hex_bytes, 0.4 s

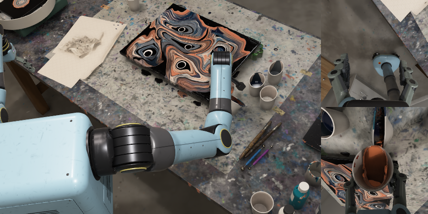R 105 1217 966, 2 96 28, -64 23 -73, 48. L -692 1079 991, 0 100 0, 100 0 9, 104. Camera 2124, -9 81 58, 99 11 0

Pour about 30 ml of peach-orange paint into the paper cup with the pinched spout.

80C80080A7EE8627EC916800800800800800800000
